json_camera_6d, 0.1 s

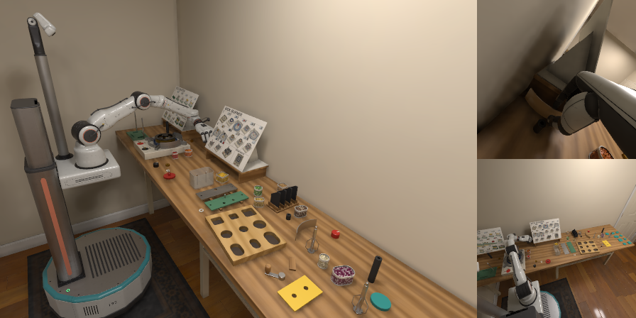R -179 -79 1862, 23 96 13, 58 -3 -82, 9, tips 21 44 176, 22 88 178, 9 62 106, -14 57 94, -30 55 85. Base. Camera 748, 5 -91 -41
{"arm": {"position": [-0.179, -0.079, 1.862], "rotation": [0.783, -0.265, 0.564, 0.579, -0.025, -0.815], "gripper": 0.009, "thumb": [0.021, 0.044, 0.176], "index": [0.022, 0.088, 0.178], "middle": [0.009, 0.062, 0.106], "ring": [-0.014, 0.057, 0.094], "little": [-0.030, 0.055, 0.085]}, "base": [0.000, 0.000, 0.000]}

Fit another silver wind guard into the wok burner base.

{"arm": {"position": [-0.179, -0.075, 1.863], "rotation": [0.782, -0.266, 0.563, 0.579, -0.025, -0.815], "gripper": 0.009, "thumb": [0.021, 0.044, 0.176], "index": [0.022, 0.088, 0.178], "middle": [0.009, 0.062, 0.105], "ring": [-0.014, 0.057, 0.094], "little": [-0.030, 0.055, 0.084]}, "base": [0.000, 0.000, 0.000]}
